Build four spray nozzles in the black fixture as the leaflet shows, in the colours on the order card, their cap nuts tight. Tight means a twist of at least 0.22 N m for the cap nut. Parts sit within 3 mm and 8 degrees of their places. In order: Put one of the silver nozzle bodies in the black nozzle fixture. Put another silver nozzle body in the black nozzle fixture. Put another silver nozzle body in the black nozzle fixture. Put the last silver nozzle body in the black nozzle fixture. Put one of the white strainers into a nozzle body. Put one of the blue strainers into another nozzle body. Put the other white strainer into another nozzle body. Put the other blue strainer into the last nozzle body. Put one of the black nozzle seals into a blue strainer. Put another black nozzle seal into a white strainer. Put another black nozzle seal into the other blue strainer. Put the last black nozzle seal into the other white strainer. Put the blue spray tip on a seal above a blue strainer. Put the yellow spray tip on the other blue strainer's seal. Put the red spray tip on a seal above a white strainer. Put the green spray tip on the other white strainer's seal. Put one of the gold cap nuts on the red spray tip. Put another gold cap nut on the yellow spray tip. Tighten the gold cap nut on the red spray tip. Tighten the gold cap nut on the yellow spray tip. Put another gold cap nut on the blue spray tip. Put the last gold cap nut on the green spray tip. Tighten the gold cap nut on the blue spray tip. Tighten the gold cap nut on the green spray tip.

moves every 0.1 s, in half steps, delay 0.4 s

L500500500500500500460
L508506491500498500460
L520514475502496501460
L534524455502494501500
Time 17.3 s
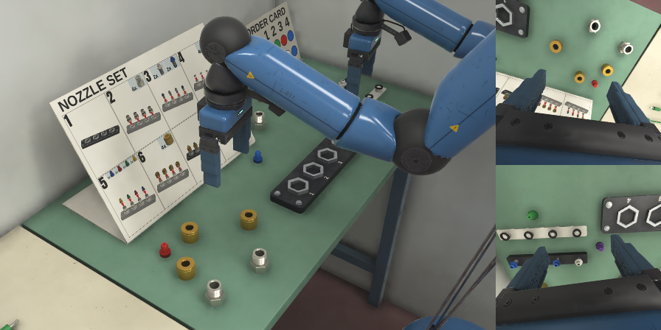C537 R569667554500600500455500411094e637625515 L494649451500600500455500411094e565616424

R501498498 L547534440500492503465
L555540431500492503500
L558542428502492501500
L556542430500490500500
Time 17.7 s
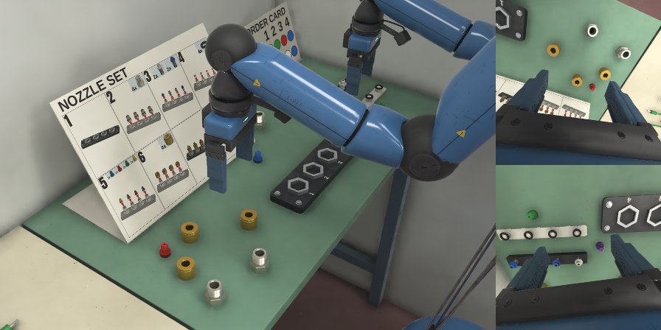C537 R569667554500600500455500411094e637625515 L498652446499600501457500410073e570619421

L555542431500490500500
L554542430500490500500
L555542428498490499500
L556542427498490499500
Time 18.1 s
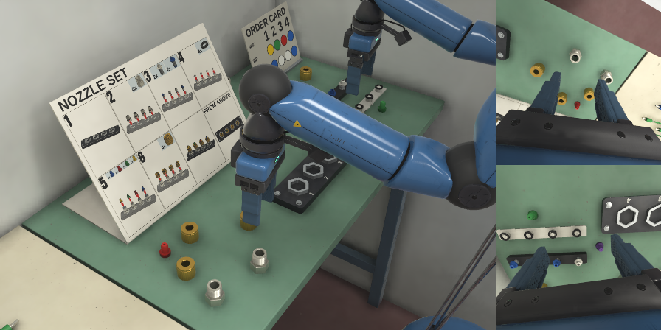C537 R569667553500600500455500411094e637625515 L510661430498600501463500407052e587625413

L556542430498490499500
L556542430497490497500
L554540430497490497500
L546534442498492499500
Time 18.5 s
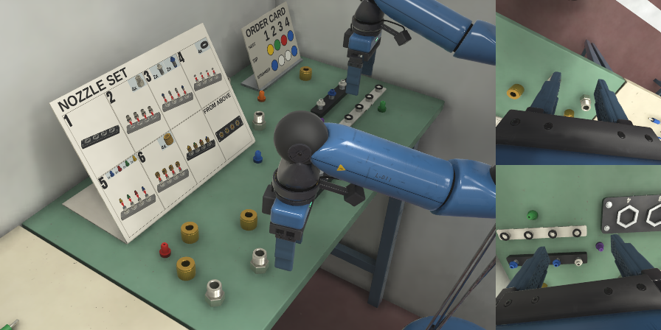C537 R569667554500600500455500411094e637625515 L522671415498600501471501404052e602627409

L535526457498494499500
L520514475498496499500
L506504490
hold
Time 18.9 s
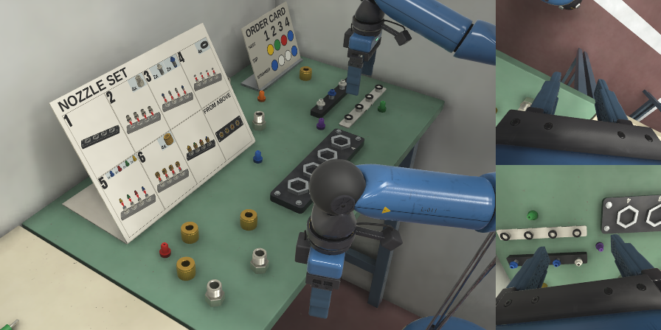C537 R569667553500600500455500411094e637625515 L534680400499600501477500403052e614626410

hold
hold
B504502498
B511504495
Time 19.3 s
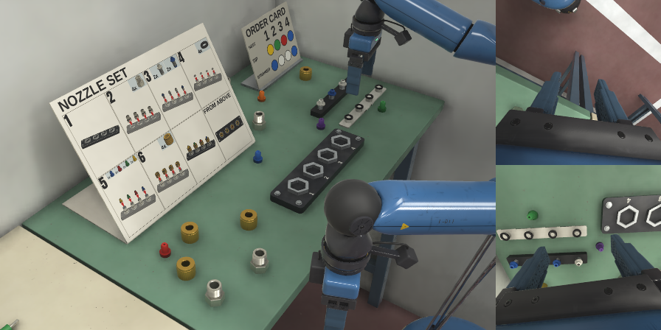C537 R569667554500600500455500411094e637625515 L537682397500600500479500402052e615626410

B517507492
B523510489
B529512486
B533513485
B534514484
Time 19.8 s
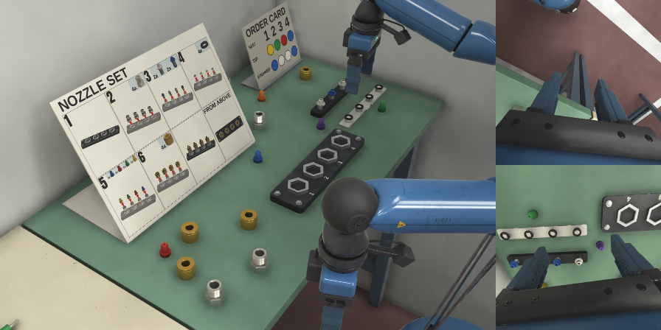C537 R568666555499600500454500411094e633625515 L534681398499600500478500402052e610626411

B535514483
B535514482
B533513483
B530512485
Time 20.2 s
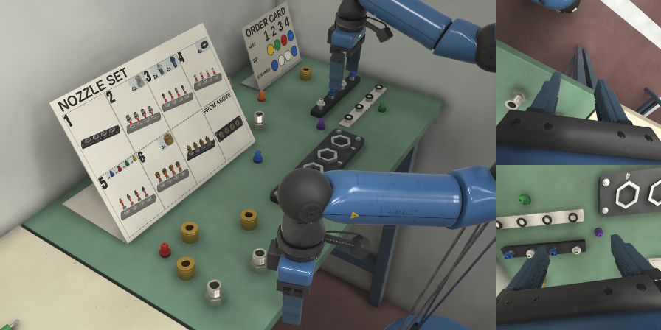C537 R557667559500600500450500413094e621625517 L517682404500600500474500403052e594626414

B526511488
B521509490
B515506493
B508503496
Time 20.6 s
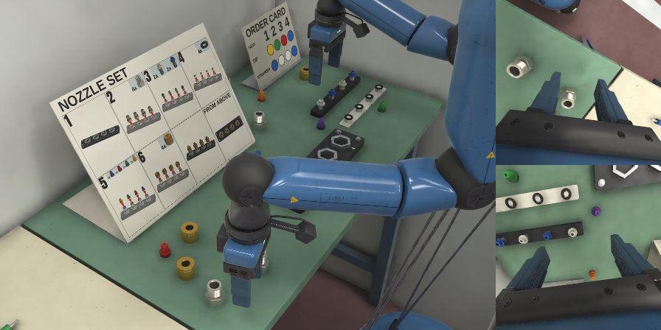C537 R547667565500600500446500416094e609625520 L498682413500600500469500405052e576626419

hold
hold
hold
hold
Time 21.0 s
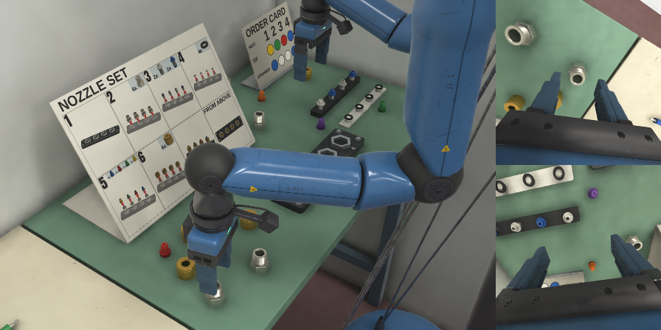C537 R541667569500600500443500418094e603625521 L488682418500600500466500406052e568626421

hold
hold
hold
hold
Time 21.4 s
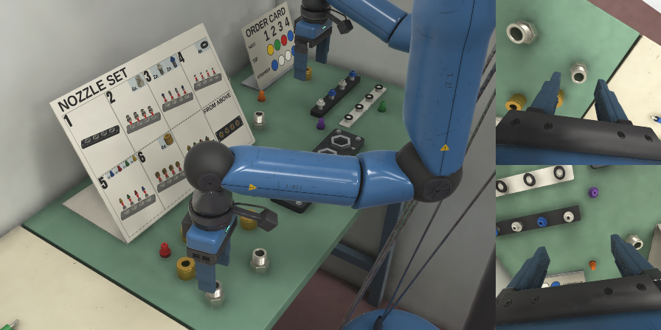C537 R542667569500600500443500418094e604625521 L489681418500600500466500406052e568626421

hold
R492504493500492500460
R477510487500484500460
R463516481500476500460 L500500500
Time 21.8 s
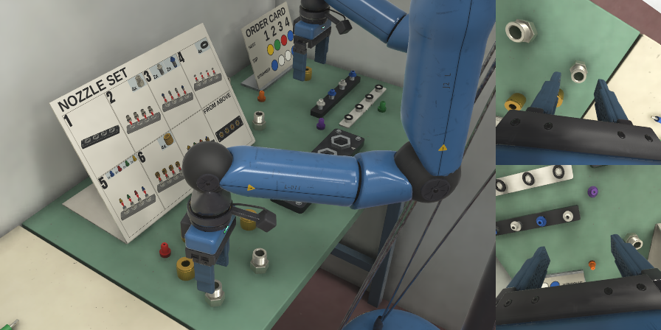C537 R541667569500600500443500418094e604625521 L488682418500600500466500406052e568626421

R456520474500470500461
R453520472500466500500
R453520472500466500500
R454522473499466502500
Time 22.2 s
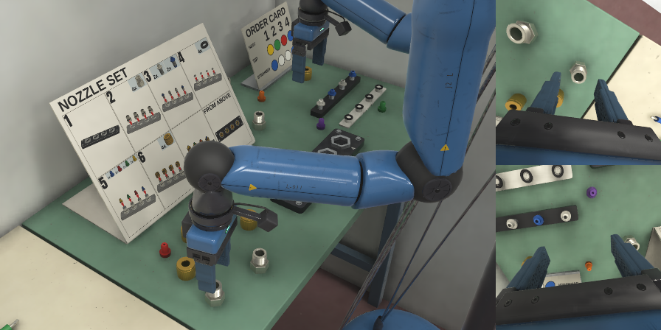C537 R538669567500600500450500413083e602624522 L489681418500600500466500406052e568626421

R453520475499466502500
R452520473500466500500
R452522473500466500500
R454522473499466502500
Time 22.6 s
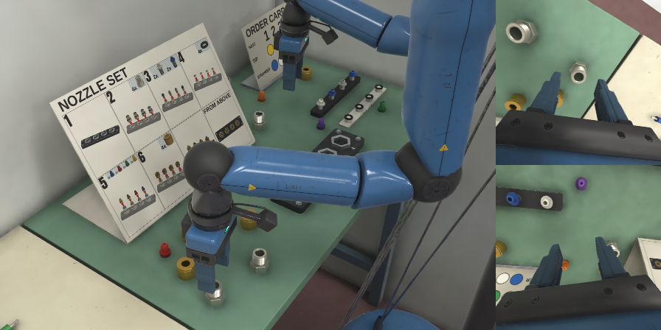C537 R528673561500600500474500403052e596623522 L489682418500600500466500406052e569626421

R456520474500468503500
R465514480502474501500
R478510486500484500500
R488504492500492500500
